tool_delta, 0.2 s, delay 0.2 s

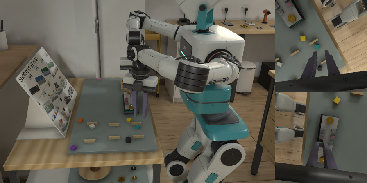R -12 567 1229, 0 100 0, -100 0 -9, 15. L 16 563 995, 0 100 0, 95 0 -30, 26. Base. Camera 653, 0 42 91, 100 -1 0

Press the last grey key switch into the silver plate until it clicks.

R502500514500501501494 L500500500
